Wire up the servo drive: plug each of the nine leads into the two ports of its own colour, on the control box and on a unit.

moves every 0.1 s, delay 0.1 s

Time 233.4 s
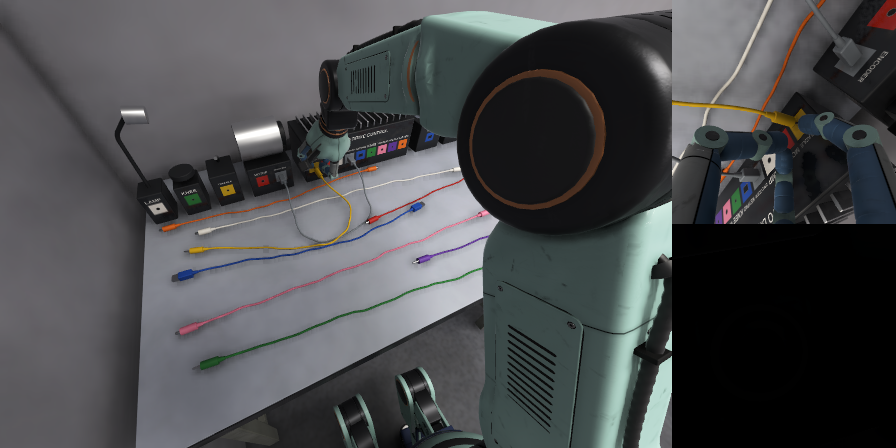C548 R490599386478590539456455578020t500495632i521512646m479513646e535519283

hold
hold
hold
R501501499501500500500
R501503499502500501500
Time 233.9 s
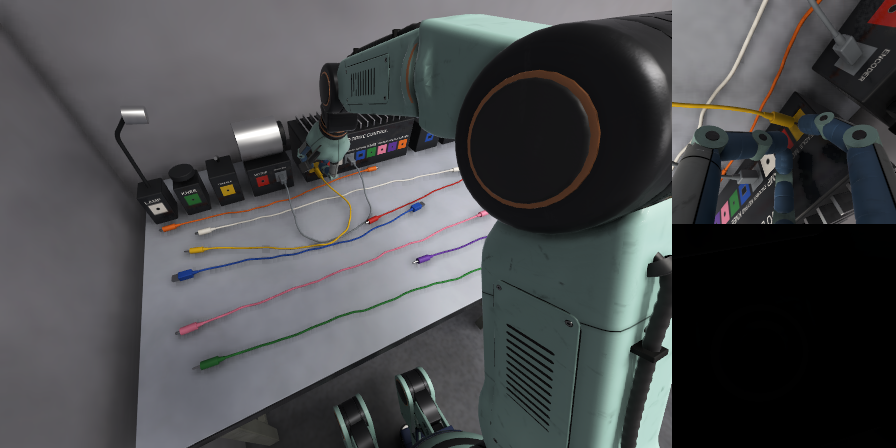C548 R490599386478589540457455578020t500495632i521512646m479513646e535519284

R500505499503499502500
R500506499504499502500
R500508499505499502500
R499509499505499503500
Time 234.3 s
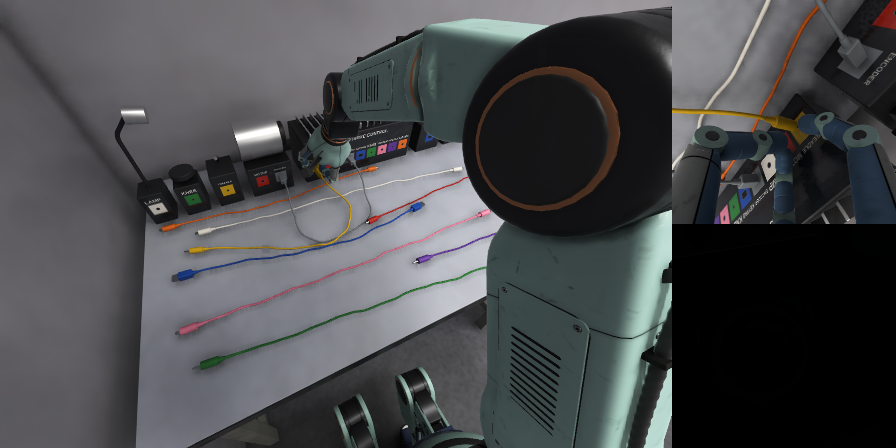C548 R490601386475587543457450575020t500495632i521512646m479513646e535518282

R499508500504499502500
R500506501
R500505501500500500500
R500503500
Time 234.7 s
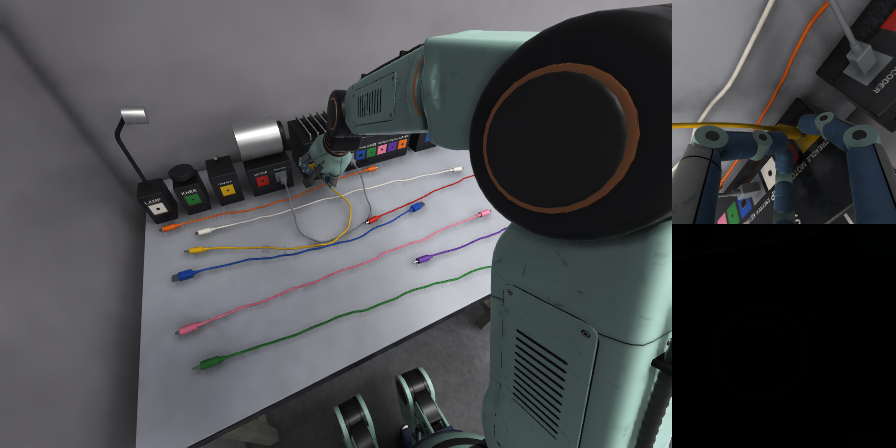C548 R490604386473584548458445572020t500495632i521512646m479513646e536518282

hold
R500500500
hold
hold
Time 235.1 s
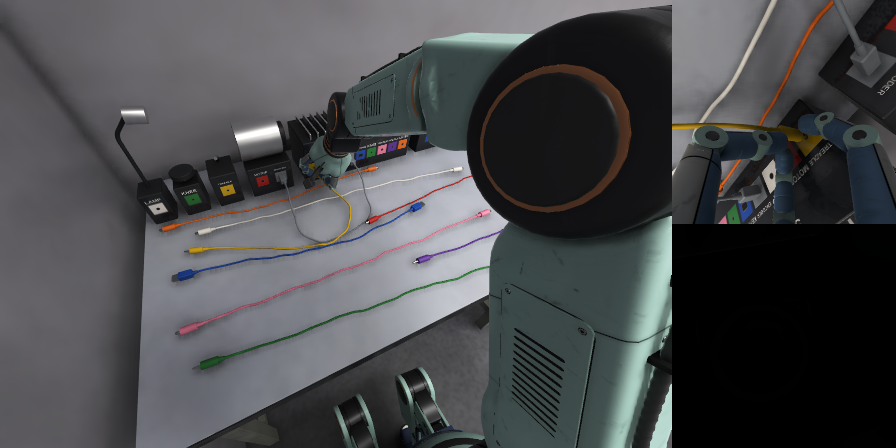C548 R490605386473584547458445572020t500495632i521512646m479513646e535518282

R499500500497500499500
R499501500495500497500
R499501501494500496500
R499500501494500497500
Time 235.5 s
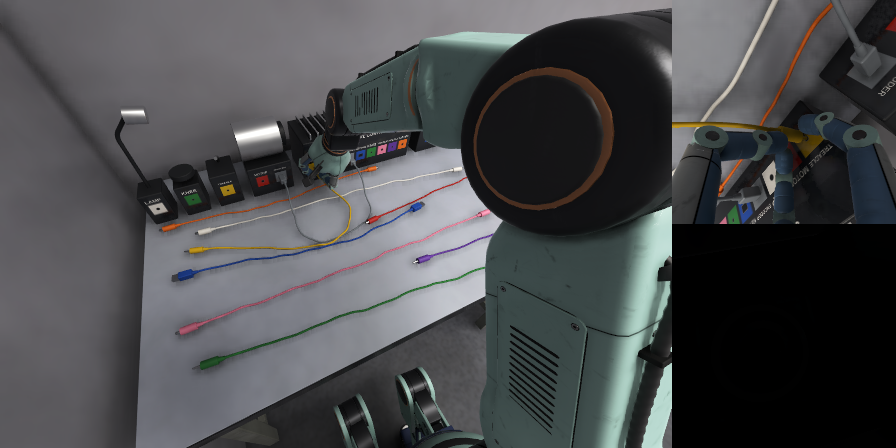C548 R490605386474586544457449574020t500495632i521512646m479513646e535519283

hold
R500500500499500499500
hold
hold
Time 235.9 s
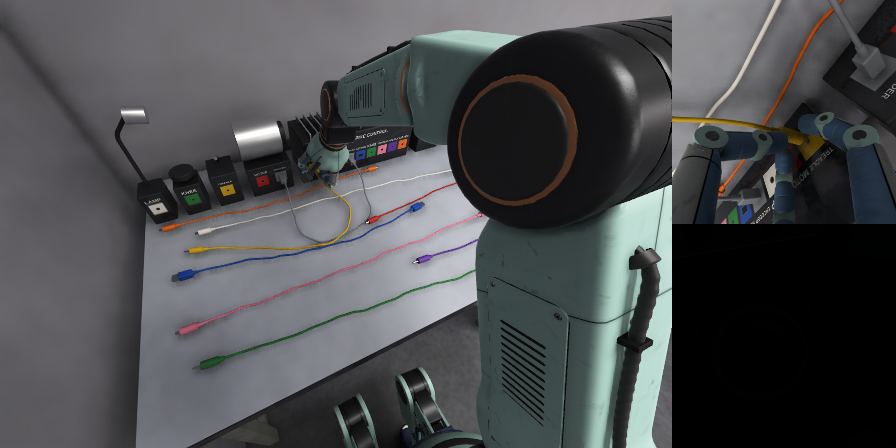C548 R489605386477589539455454577020t500495632i521512646m479513646e534520285

Ri495497501m505497501
hold
hold
Ri495497501m505497501
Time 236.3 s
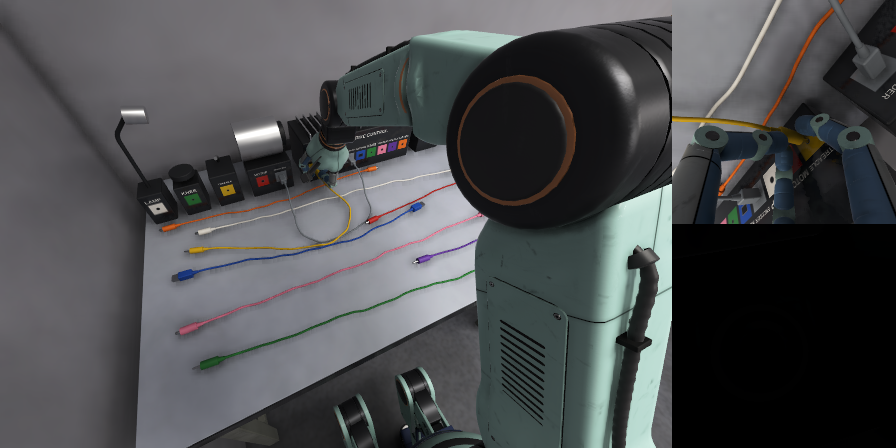C548 R489605386477589539455455577014t500495632i517510647m482510647e534520286

Ri495497500m505497500
Ri495497500m505497500
Ri494497499m506496499
Ri493496498m507496498
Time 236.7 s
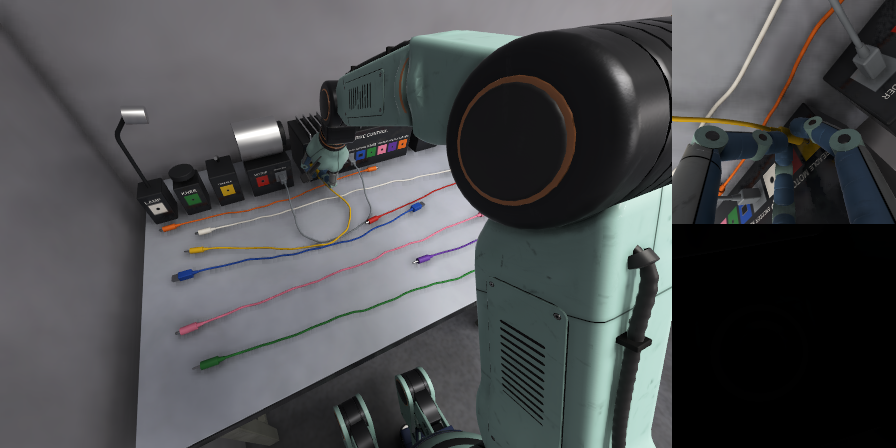C548 R489605386477589539455455577008t500495632i513507648m487508648e534520286

Ri492496497m507496498
Ri491495496m509496497
Ri489496494m511497495
Ri488498494m512498494
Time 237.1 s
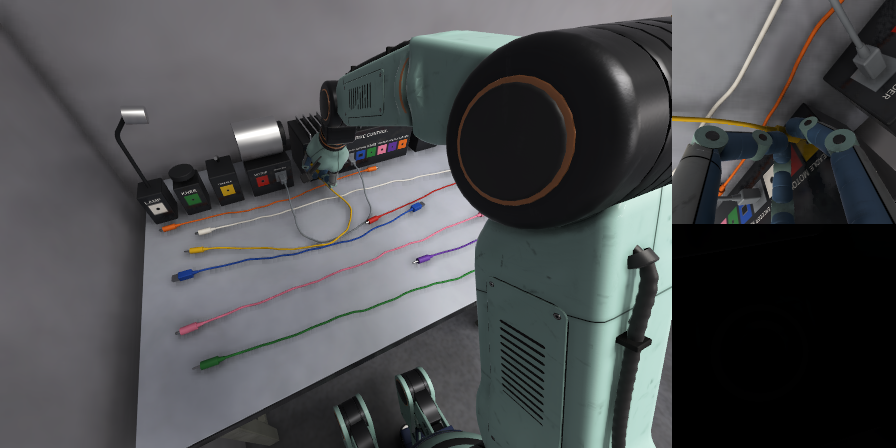C548 R489605386477589539455455577004t500495632i511504648m488505648e534520286

Ri487501494m513500494
hold
hold
R500501500
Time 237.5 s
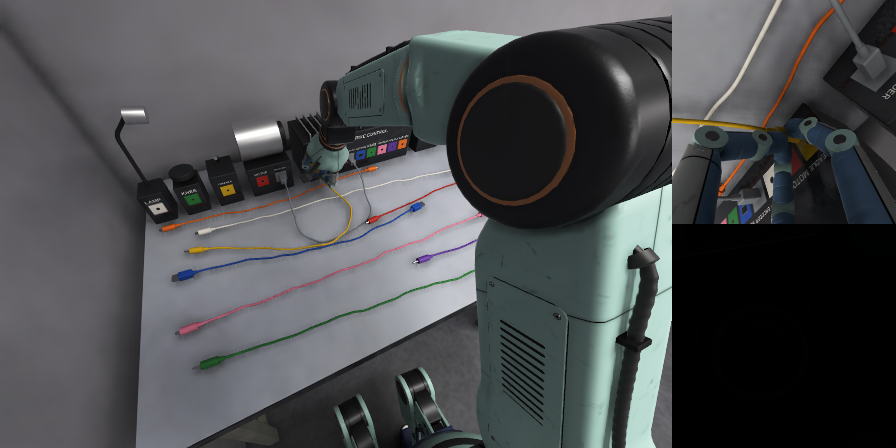C548 R489605386477589539455455577004t500495632i511504647m488506648e534520286

R501502499499501500500
R502503496
R503504493499501500500
R503506492499501499500
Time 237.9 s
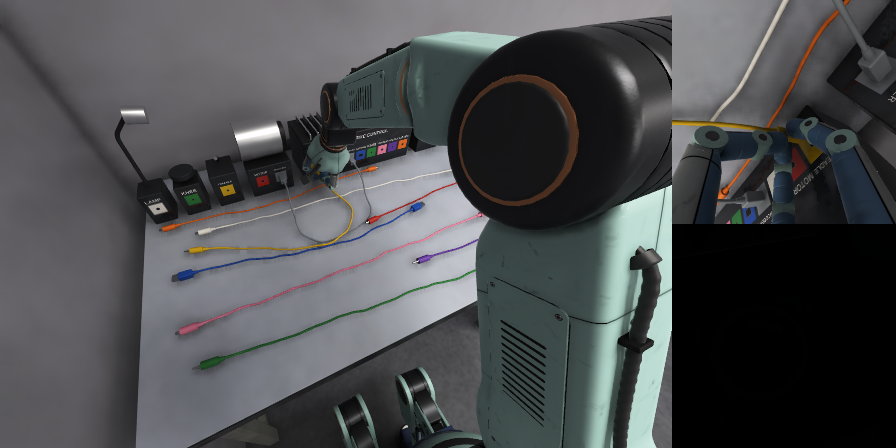C548 R490607385478590539456455578004t500495632i511505647m488506648e534520285

R504508492498501499500
R503509492498501499500
R502509493498500499500
R501508495
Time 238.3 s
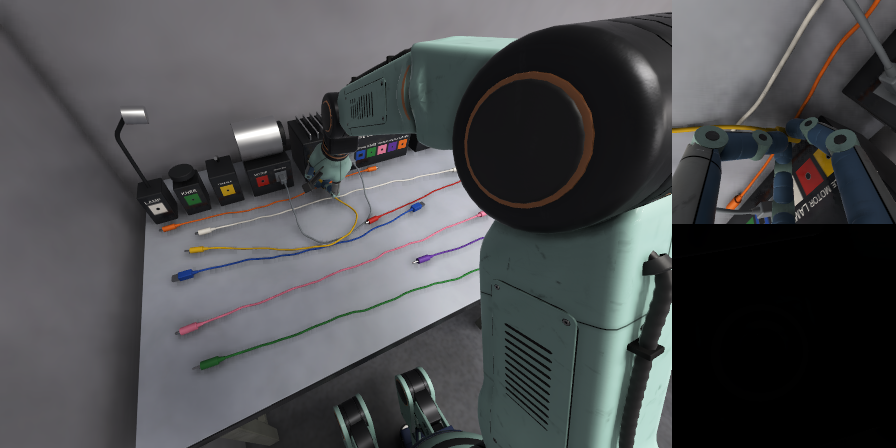C548 R492610381480591537456458579004t500495632i511505647m488506648e534519284

R502508497499500499500
R501506498
R500504499
hold
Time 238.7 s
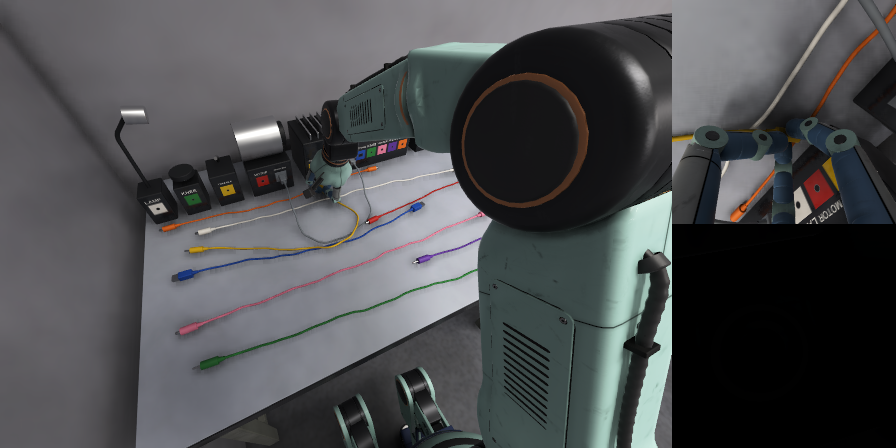C548 R492613380480591536456459580004t500495632i511505647m488506648e534520285

hold
hold
Ri505503500m495503500
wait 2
Ri505503499m495503499
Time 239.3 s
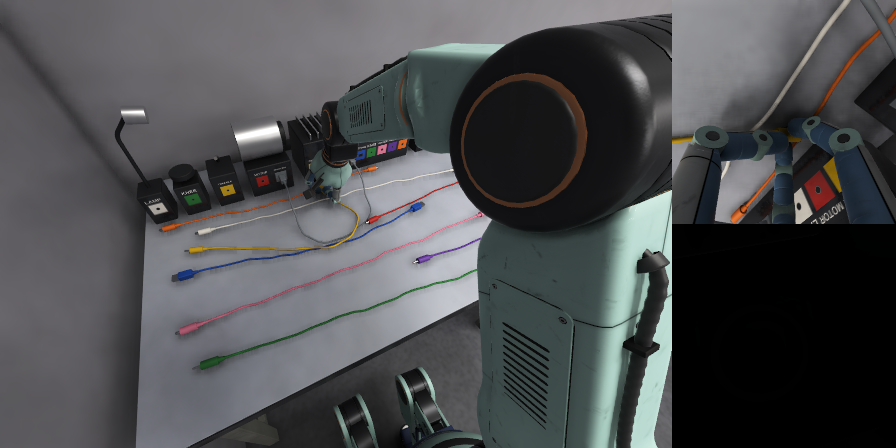C548 R492613380480591536456459580008t500496632i513507647m485508648e534520285

Ri506503500m495503500
hold
Ri503502501m498501501
Rm500500501
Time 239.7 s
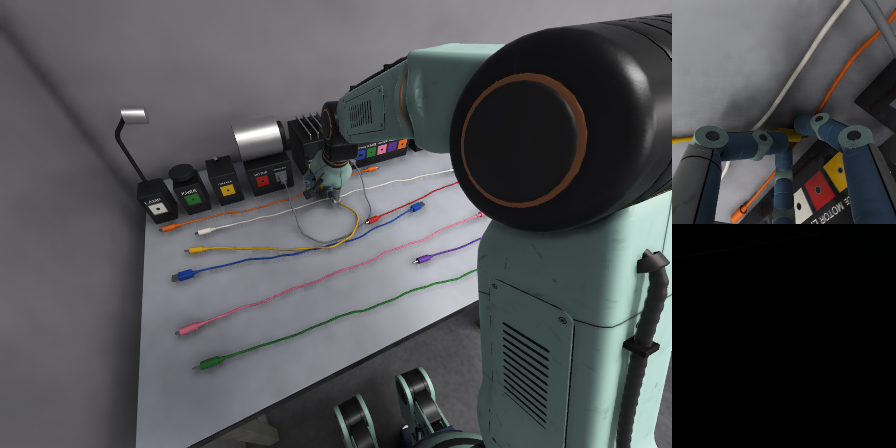C548 R492613380480591536456459580017t500496632i519510647m480511648e534520285

hold
hold
R501499499503498502500
R502498498506496504500
R503499497508495505500
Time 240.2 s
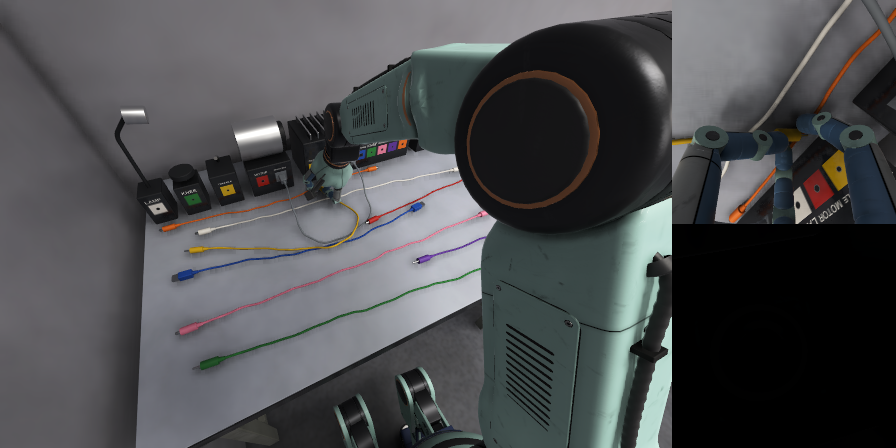C548 R492613380478590538455456578018t500495632i520511647m480511649e535519284

R502502498508495506500i501501500m499500499
R501502499507495505500
R501502501506497503500m499501499
Rm499501499
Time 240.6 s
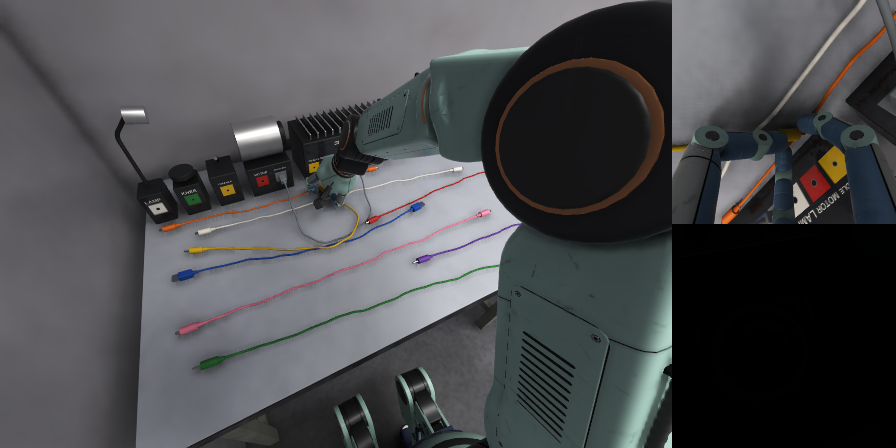C548 R493613380468583546453445569019t500495632i521511647m480511648e537517280

R500500500501499501500i500501499
hold
hold
hold
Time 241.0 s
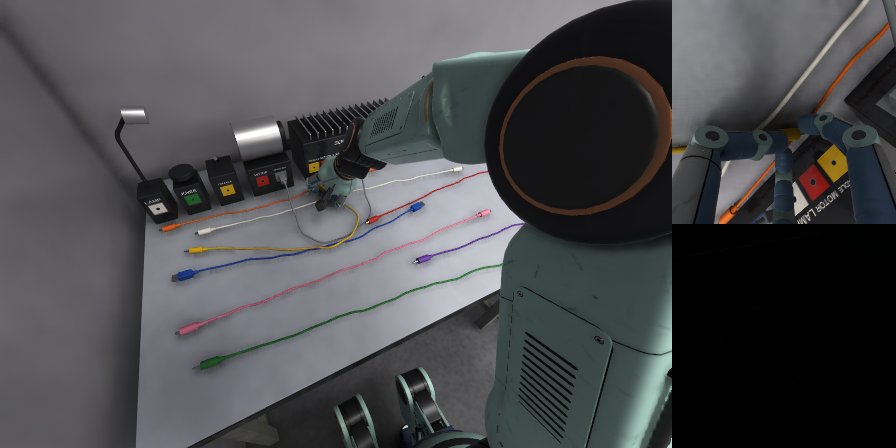C548 R493613380467582547453443567020t500495632i521512646m479512647e537517280

R501500500498497498500
R501499501496493497500
R502500502496493497500
R502501502497494498500
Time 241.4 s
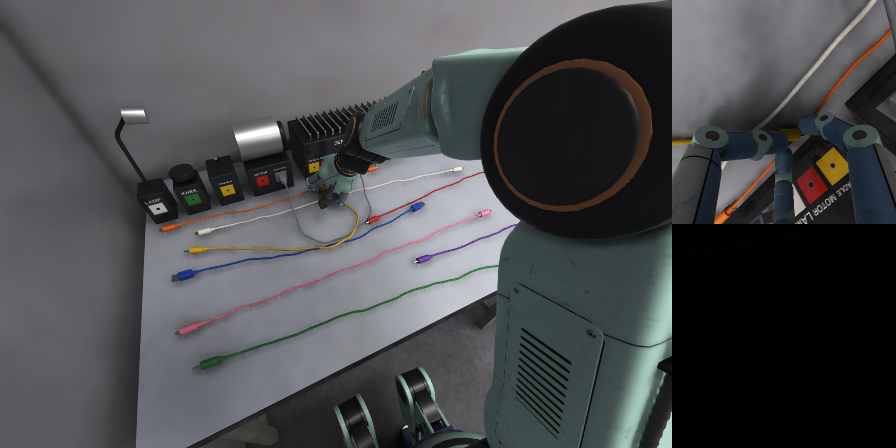C548 R493613380466584542447446566020t500495632i521512646m479512647e537517281

hold
hold
hold
R500500500500500499500i495497501m505497501
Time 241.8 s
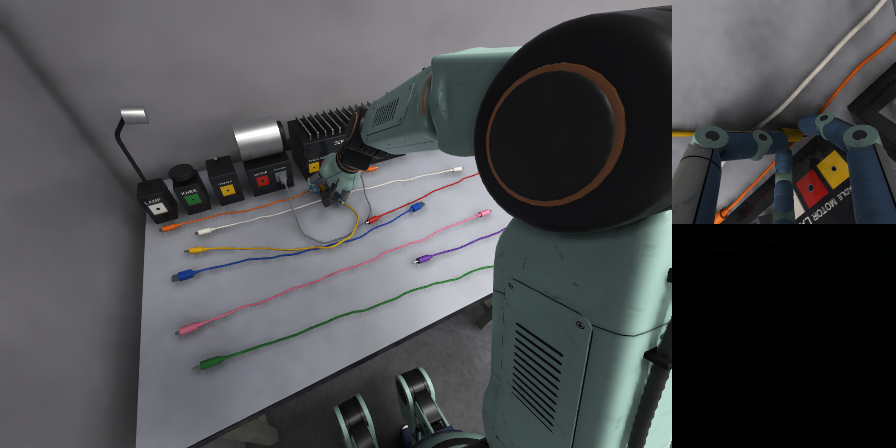C548 R493613380466586539444448565020t500495632i521512646m479512647e537518283

hold
hold
Ri495497501m505497500
Ri495497501m506497500
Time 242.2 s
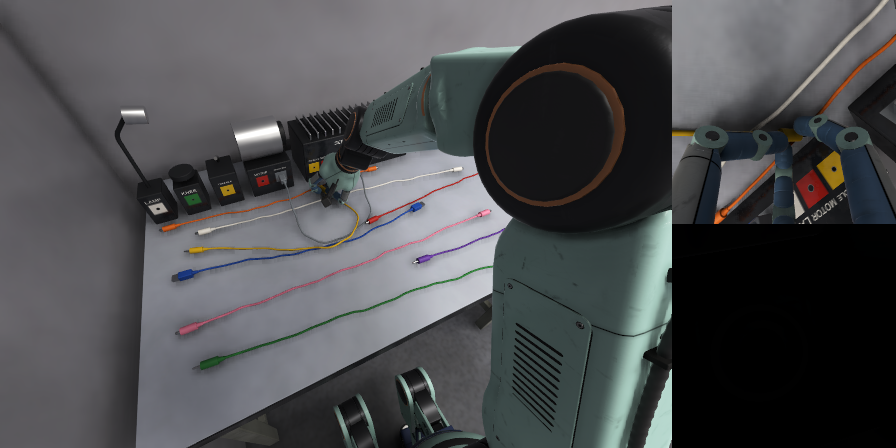C548 R493614380467586539444449565013t500495632i516510647m483510648e537518283

Ri495497500m506497499
Ri494496498m506497498
Ri494496498m506496498
Ri491495496m508496497
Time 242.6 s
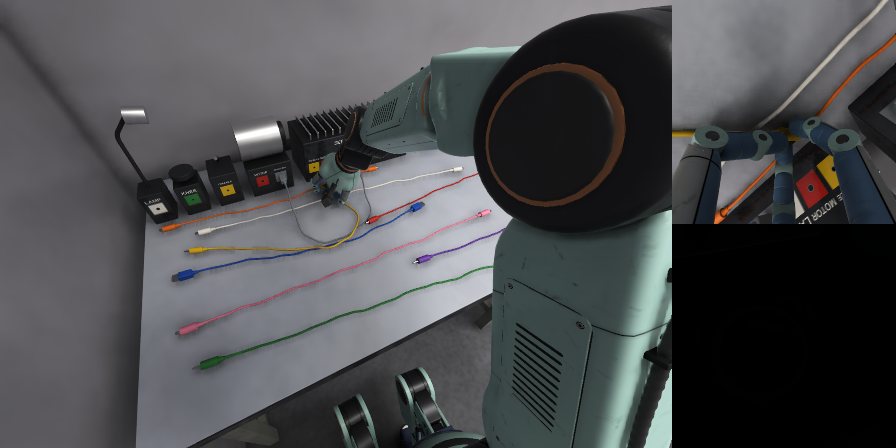C548 R493613380467586539444449565006t500495632i512507648m488507648e537518283

Ri490496496m508496497
Ri489496495m510496496
Ri488496495m511496495
Ri497500498m503500498
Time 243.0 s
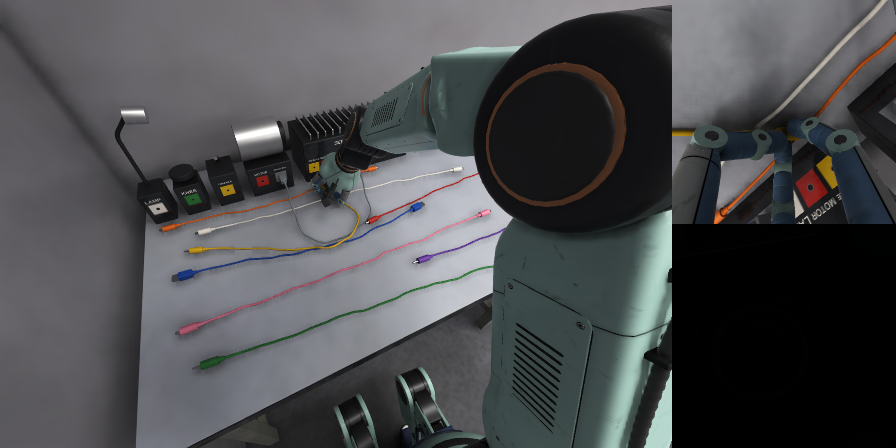C548 R493613380467586539444449565005t500495633i511506648m489506648e537518283

Ri501503499m499503499
Ri504504500m496504500
Ri504504500m496504500
Ri505503500m495503500
Ri501500500m499500500
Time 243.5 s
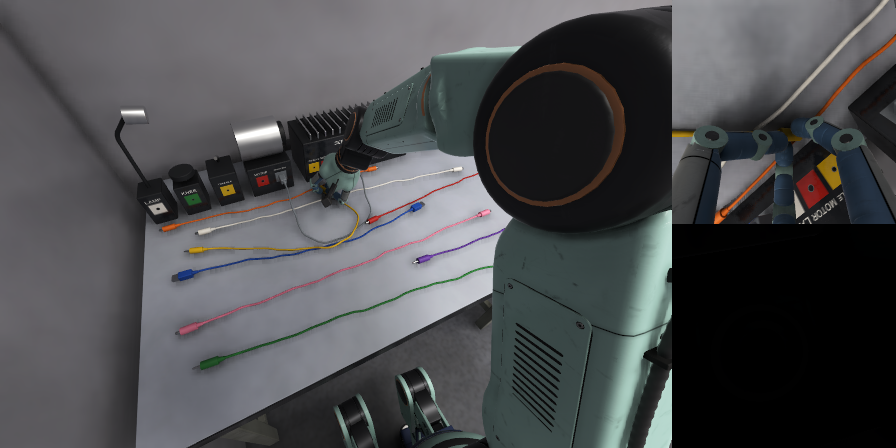C548 R493614380467586539444449565010t500495632i515509648m485509648e537518283

Ri499498500m501498500
hold
hold
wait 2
R500500500499498499500
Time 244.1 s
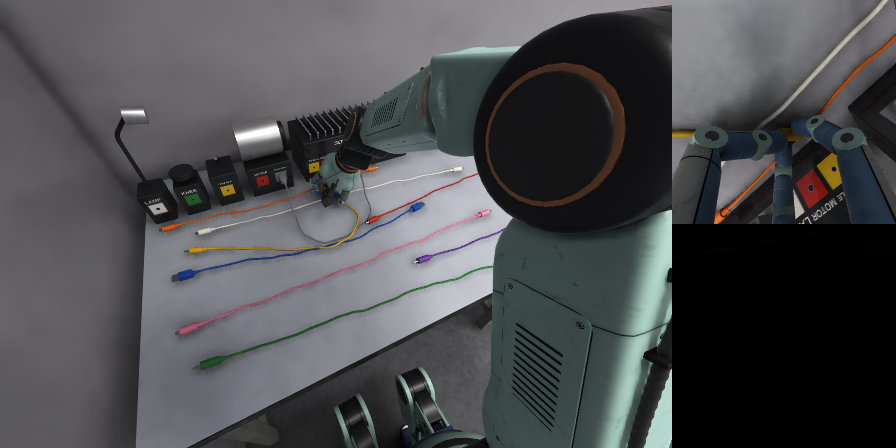C548 R493614380467586539444449565010t500495632i515508648m485508648e537518283

R500500501498497498500
R500501501497497498500i501500500m499500500
R499501500497497498500i501501499m499501499
R499500500499498499500
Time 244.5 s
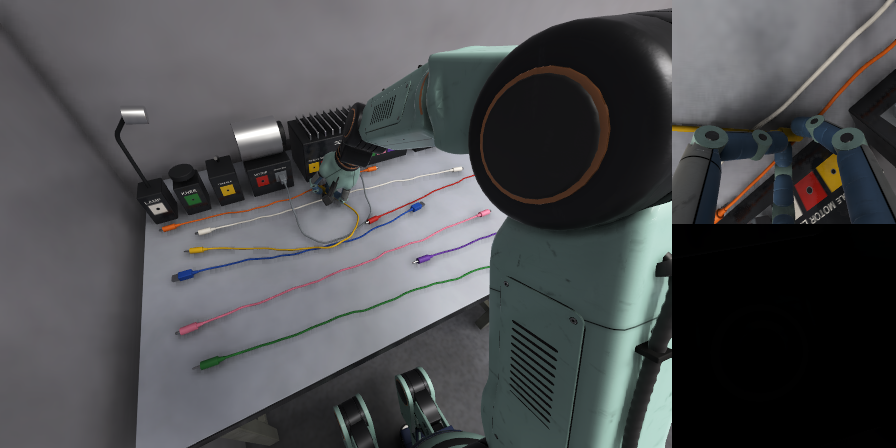C548 R493614380467588535440452564010t500495632i515508648m485508648e536519284

hold
R500500499
hold
Ri495497500m505498500
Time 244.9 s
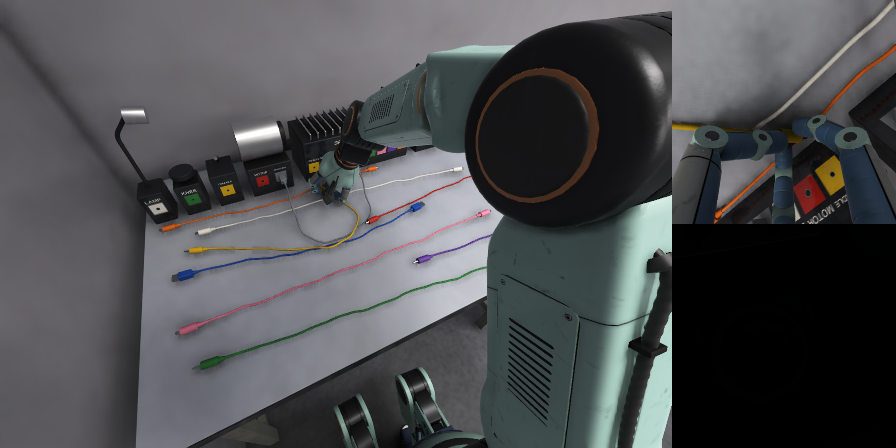C548 R493614380467588534439453563012t500495632i516509647m484509647e536519285

hold
Rm505497500
Ri495497500m505497500
Ri495498500
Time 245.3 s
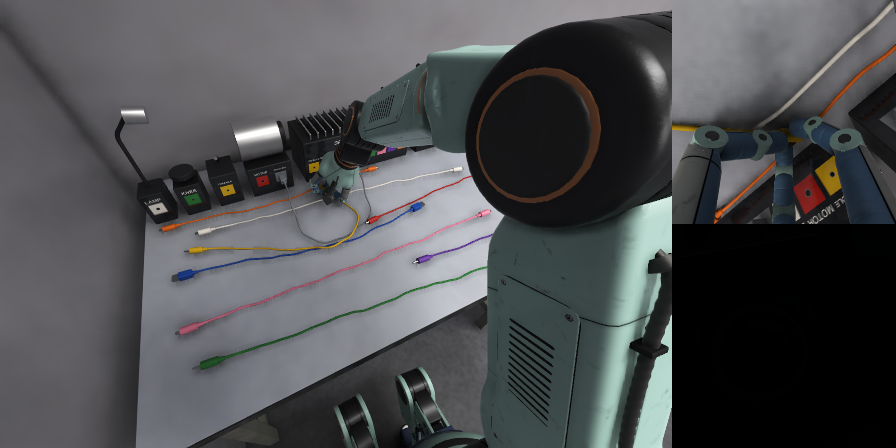C548 R493614380467588534439453563007t500495632i513507647m487507647e536519284

Ri494498500m505497500
Ri492497498m507497498
Ri490496495m510496496
Ri490497495m511496495
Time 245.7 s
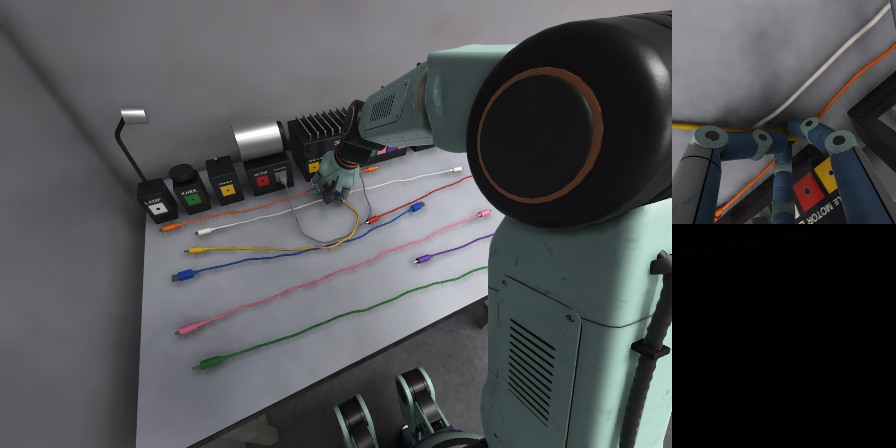C548 R493613380467588534439453563005t500495632i511506649m488506649e536519284

hold
hold
R500500500
R500497500500500500500
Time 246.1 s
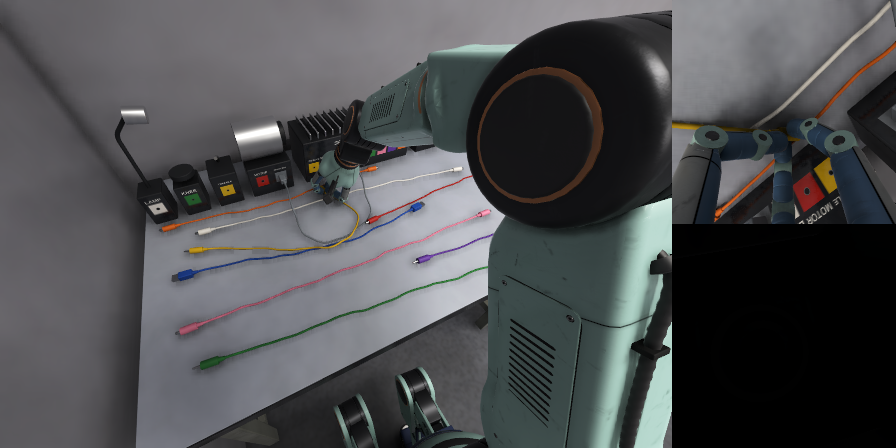C548 R493613380467588534439453563005t500495632i511506648m488506649e536519284

R500494500
R500493499
R499492500500505500500
R498491501500510500500
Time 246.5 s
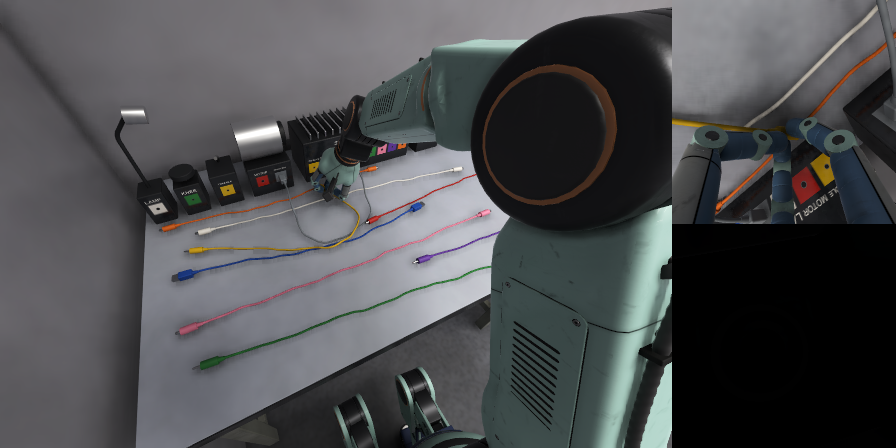C548 R493611380468588535440453564004t500495632i511505648m488504649e537518283

R496492501500512500500
R496494501500513500500
R495495502500514500500
R495495503500514500500
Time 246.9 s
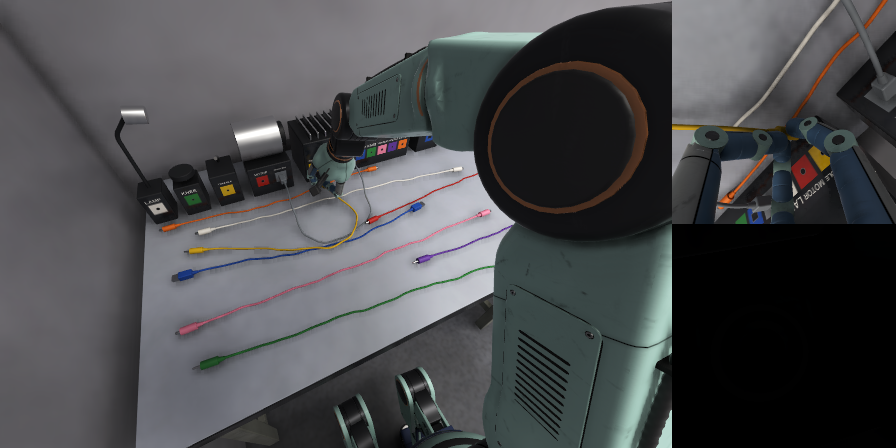C548 R492608381475588540453453574004t500495632i511505648m488504649e536517281

R495494504500512500500
R496494505500510500500
R496494505500506500500
R497495505
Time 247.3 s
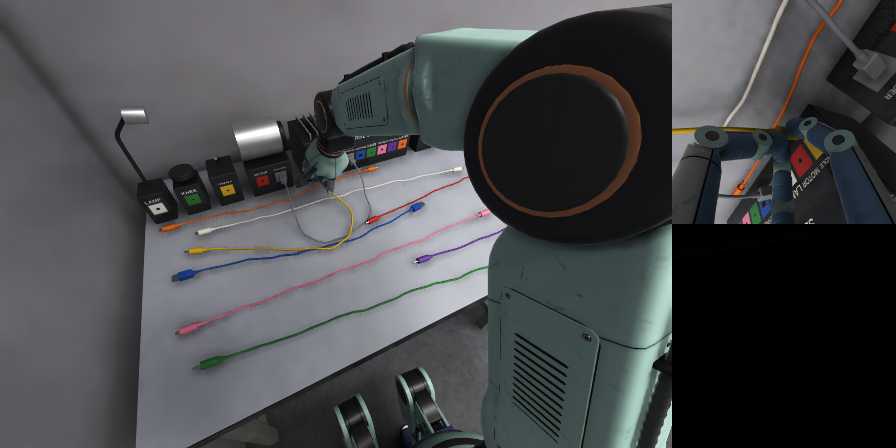C548 R490605383482588544466453581004t500495632i511504648m488504649e535518281

R498497503
R499498502
hold
hold
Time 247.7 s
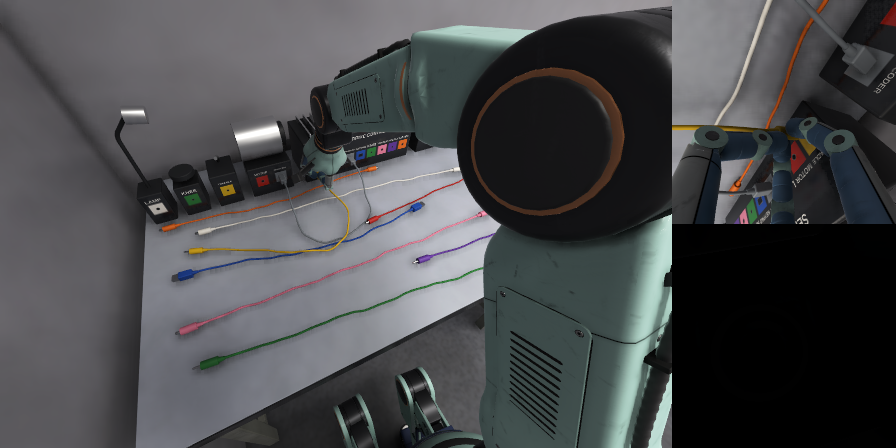C548 R489604384482588544466453581004t500495632i511504648m488504649e534518282

hold
hold
R500499501501500501500
R500498502
R499498503
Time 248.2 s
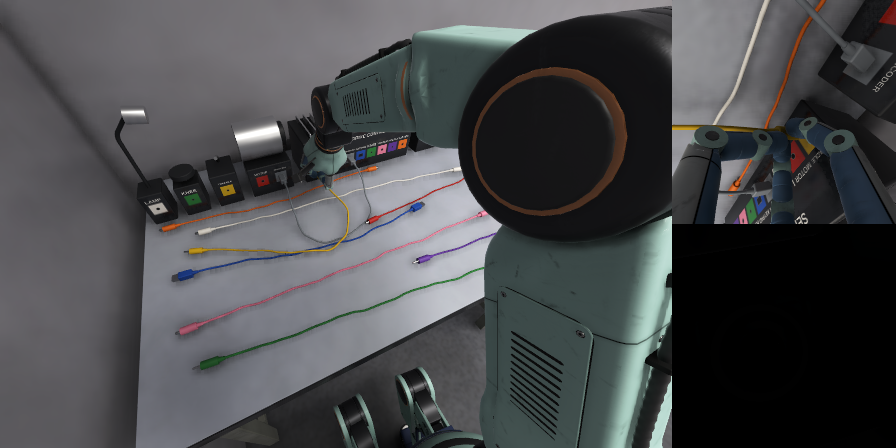C548 R489604384481588545467452581004t500495632i511504648m488504649e534518282

hold
R499500501
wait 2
R499500501
R499500502
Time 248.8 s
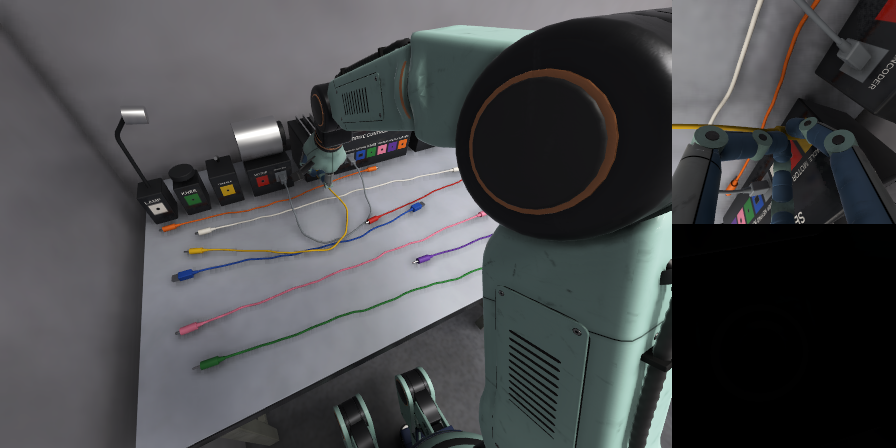C548 R489603385481588545467452581004t500495632i511504648m488504649e534518282

R499500503
R499500503
hold
hold
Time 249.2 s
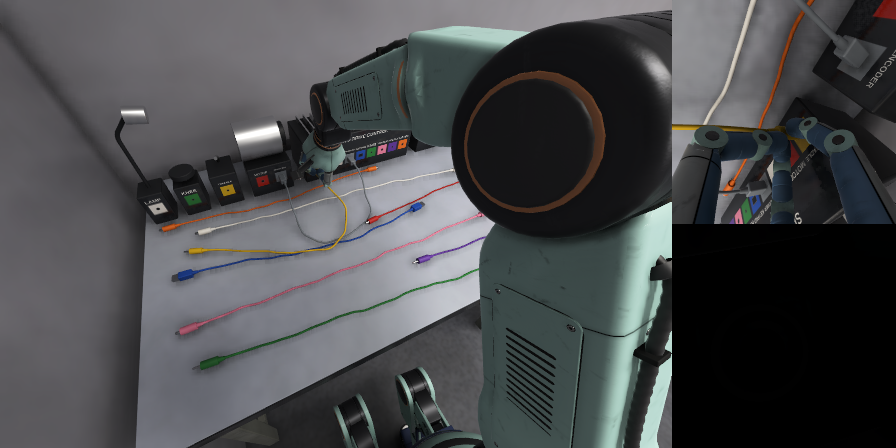C548 R488603386481588545467452581004t500495632i511504648m488504649e534519283

hold
R500500499502500501500
R500500499505500502500
R501500499506500502500
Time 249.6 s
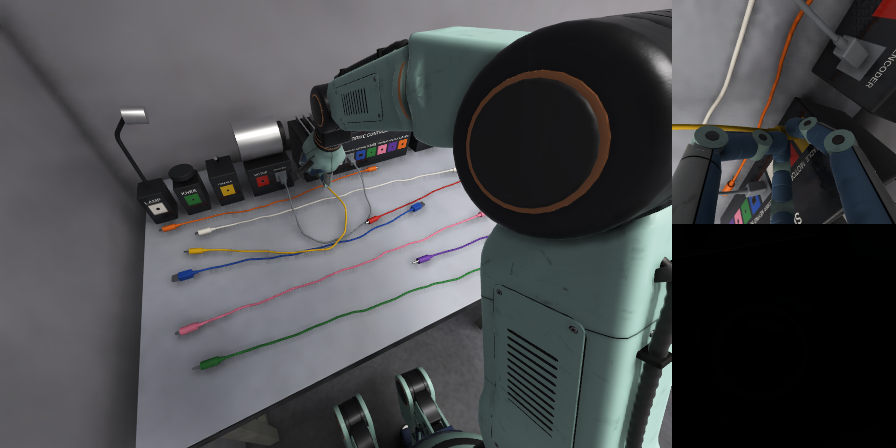C548 R488603386480586546467450580004t500495632i511504648m488504649e534519283

R501500499505500502500
hold
hold
Ri502501500m499501500
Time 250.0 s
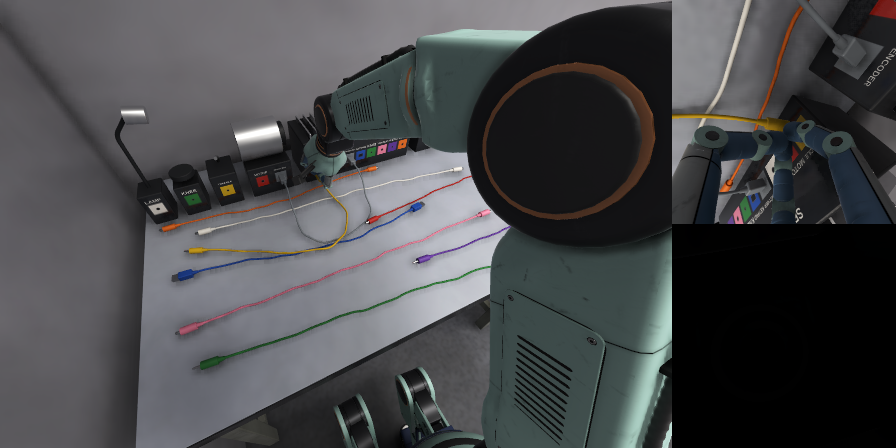C548 R488603386478583551468444577000t500495632i506504646m494503646e535517281

Rm498502500
hold
hold
hold
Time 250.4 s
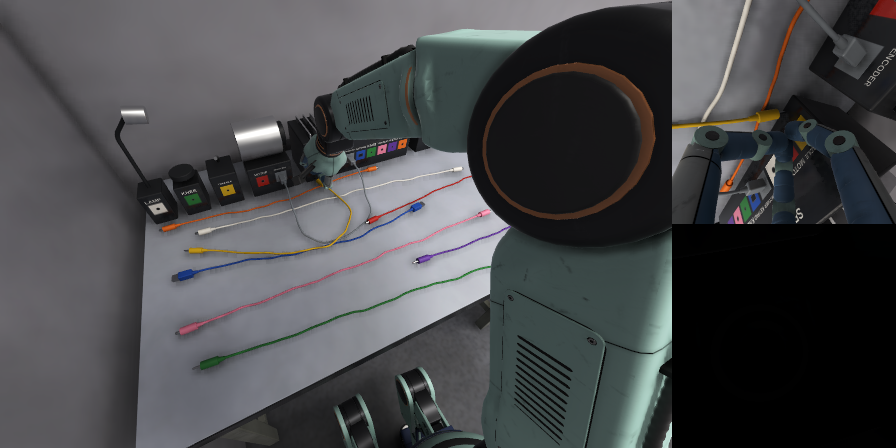C548 R489603386479583551468444577000t500495632i508505646m492505646e535517281

hold
Ri504503500m496502500
Ri505503500m495503500
Ri505503500
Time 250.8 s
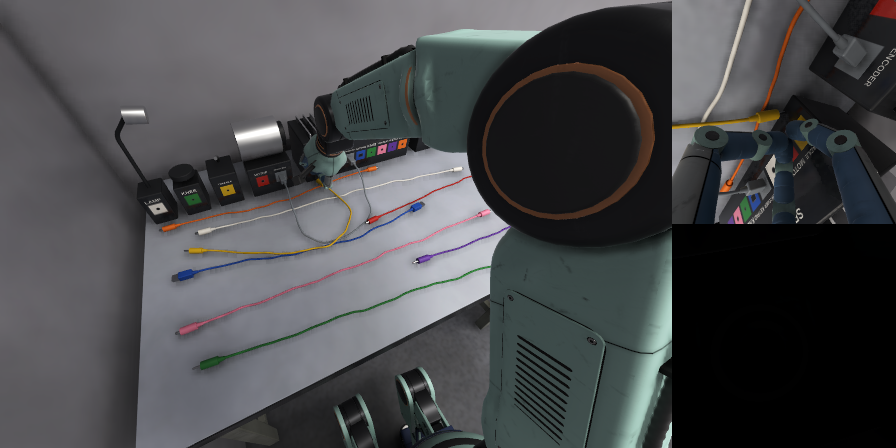C548 R489603386479583551468444577003t500495632i510506646m490506646e535517281

Ri504502500m495503499
Rm495503500
Rm494503500
Rm495503501
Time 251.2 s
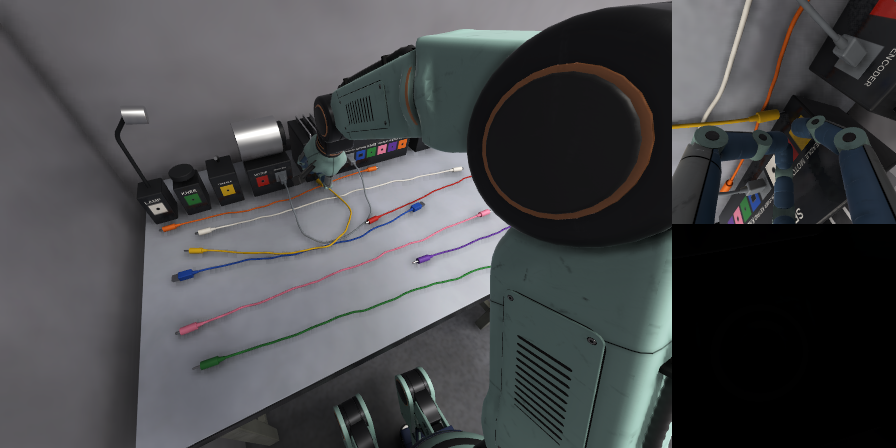C548 R489603386479583551468444577011t500495632i515509646m484509646e535517281

hold
hold
Rt500505502
hold
Rt500505502
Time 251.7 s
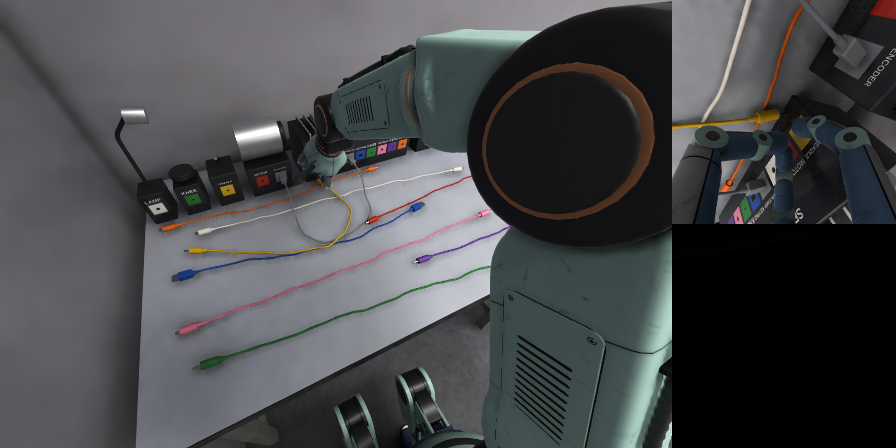C548 R489603386479583551468444577013t500496633i515509646m481511647e535517281

Rt500504502
Rt500502503
Rt500499504
Rt500496505
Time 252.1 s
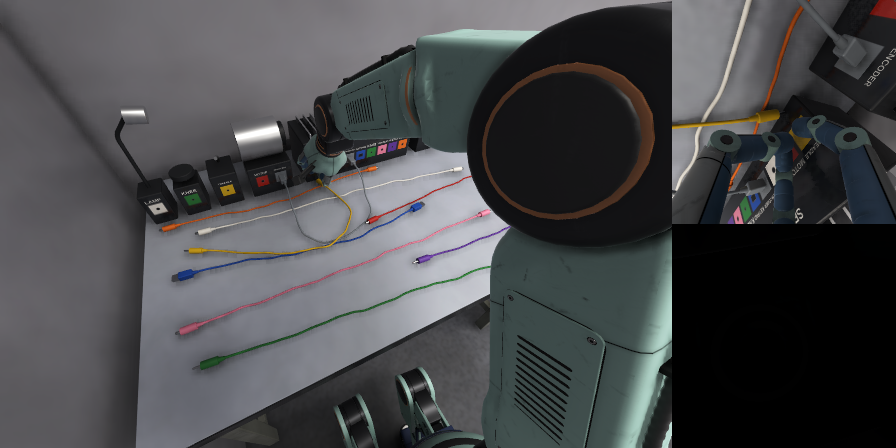C548 R489603386479583551468444577012t500502636i515509646m481511647e535517281

Rt500495505
Rt500495505
Rt500495505
Rt500495504
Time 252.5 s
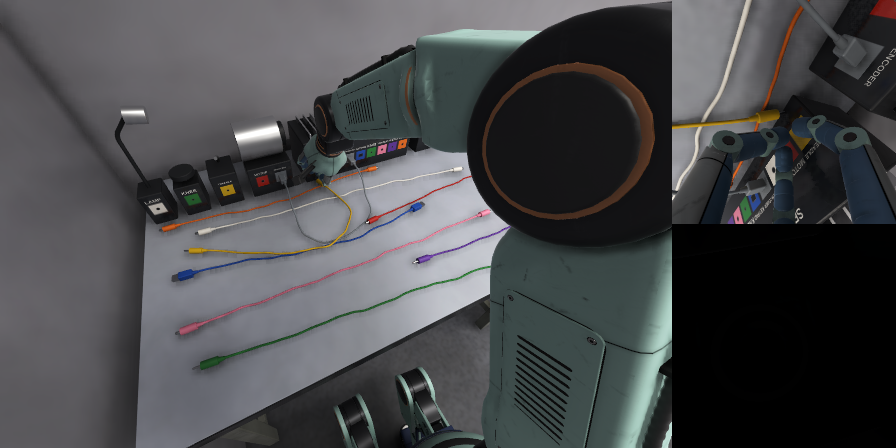C548 R489603386479583551468444577013t500497642i515509646m481511647e535517281

hold
Rt500491501
hold
hold
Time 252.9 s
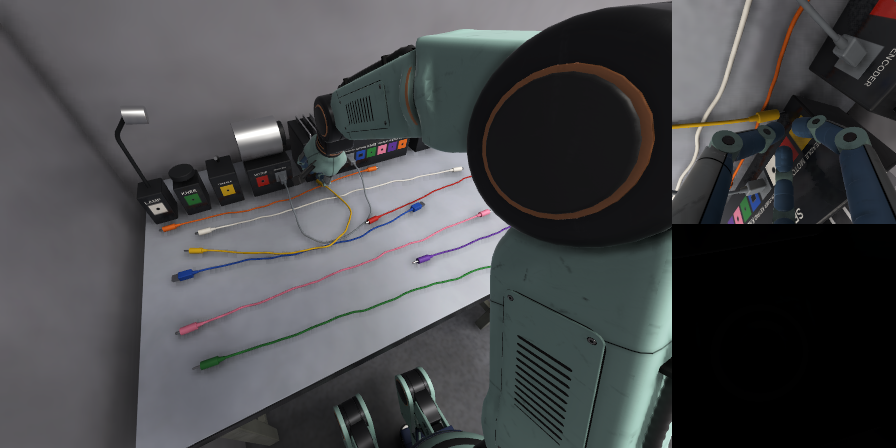C548 R489603386479583551468444577017t500490646i515509646m481511647e535517281

Rt500498500
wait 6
Ri490494495
hold
Ri490494494
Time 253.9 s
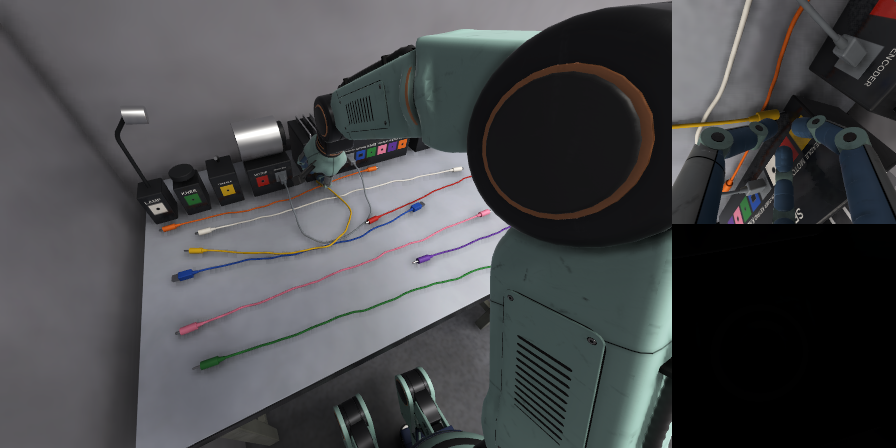C548 R489603386479583551468444577020t500485646i513508646m481511647e535517281

Ri491495494
Ri491495493
Ri491495493
Ri492495493
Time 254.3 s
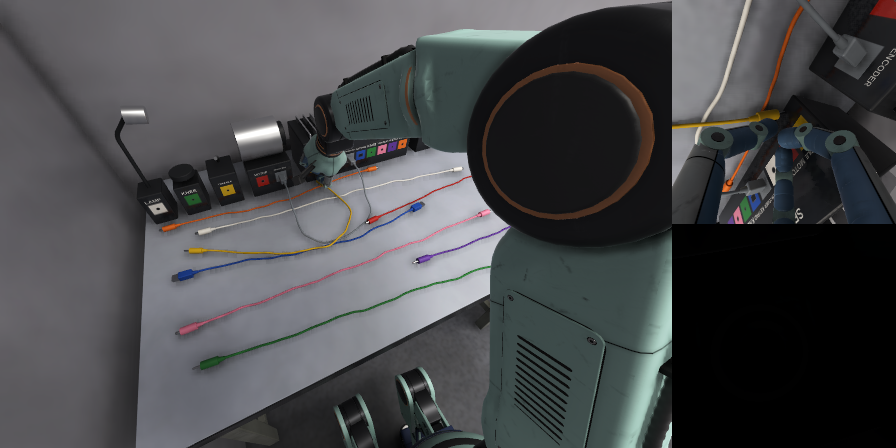C548 R489603386479583551468444577010t500485646i501500638m481511647e535517281

Ri492495492
Ri492495492
Ri493496492
Ri493496491
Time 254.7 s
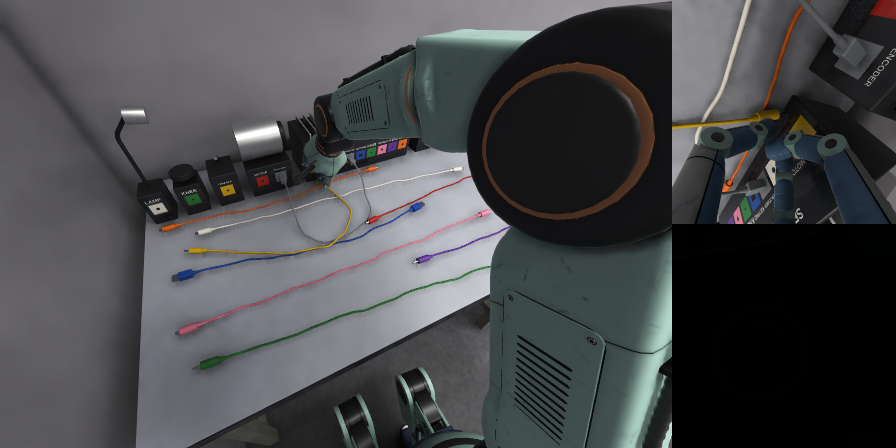C548 R489603386479583551468444577017t500485646i491495629m481511647e535517281

Ri493496491
Ri495497492
R500501499500501501500i497498494
R501501499499503502500i499499495
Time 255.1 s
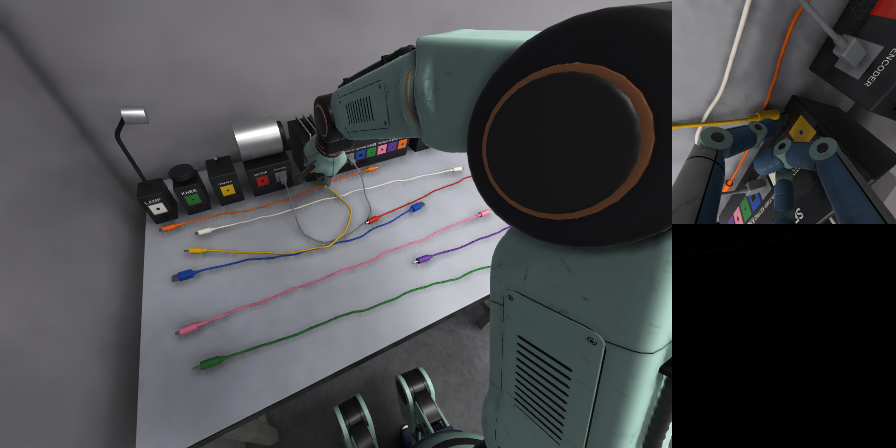C548 R489603386479583551468444577023t500485646i483490619m481511647e535517281

R502500499498506504500t500501499i499500496
R503500499497510505500t500503498i499500496
R504500499496513507500t500503498i499500496
R504500499496514508500t500503498i500500496
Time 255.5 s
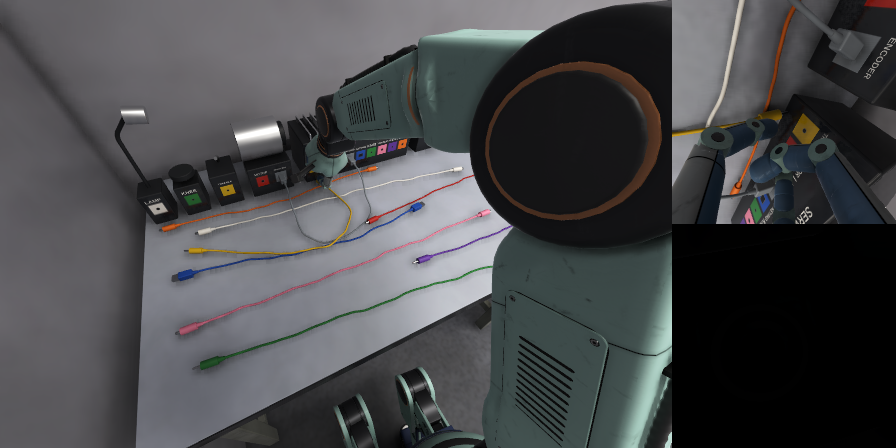C548 R489603385479583551478445581023t500486645i481489613m481511647e535517280

R504500499496515508500t500503498i500500496
R503500499496515508500t500502498i500500496
R503500499496515508500t500502498i500500496
R504500499495516508500t500501498i500500496
